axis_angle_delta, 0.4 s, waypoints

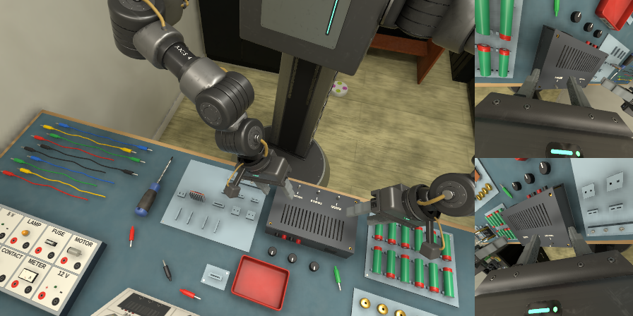R 491 136 112, -8 45 -89, 4 -89 -45, 57. L 451 332 110, 10 -45 -89, 31 -83 46, 55. Base. Camera 777 200 719, -45 -28 -85, -50 86 -2

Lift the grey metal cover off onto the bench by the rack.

right position: -0.2 0.5 -2.0; rotation: 0.18 -0.39 0.90 7.6
left position: 0.1 -0.5 -2.0; rotation: 0.03 -0.40 -0.92 7.7; gripper: 5.5
base: 0.0 0.0 0.0
